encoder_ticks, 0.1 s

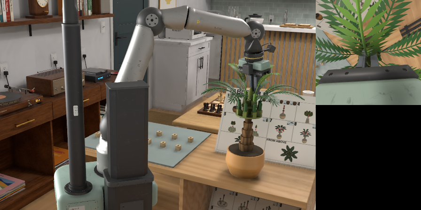R joints 61 17 -43 88 17 72 -34, 11 -518 330, 4 -15 -99, -95 -31 0, 10. Torso joints 516. Base. Camera -1233 258 686, 91 -29 -28, -30 -95 2
2742,2245,1562,3049,2238,2866,1659,10,516,0,0,2048

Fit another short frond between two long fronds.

2742,2245,1562,3049,2237,2866,1659,24,516,0,0,2048
